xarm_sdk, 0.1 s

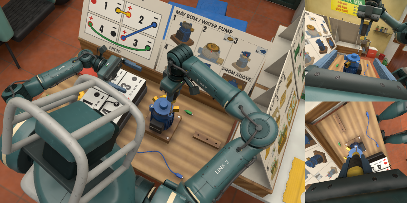R 437 -63 310, 0 0 -100, -97 23 0, 29. L 466 128 244, 0 -100 0, -100 0 0, 110. Base. Camera -98 -231 1163, 48 22 -85, 47 -88 3
right.set_servo_cartesian([437.3, -62.5, 310.0, -179.8, 0.0, -103.4])
right.set_gripper_position(223)
left.set_servo_cartesian([465.7, 128.2, 244.1, 137.6, -89.9, -47.5])
left.set_gripper_position(850)
base.move(0.0, 0.0, 0.0)

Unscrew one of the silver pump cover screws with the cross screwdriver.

right.set_servo_cartesian([436.6, -63.2, 305.0, -179.8, 0.0, -93.9])
right.set_gripper_position(0)
left.set_servo_cartesian([466.2, 128.2, 243.9, 170.2, -89.9, -80.1])
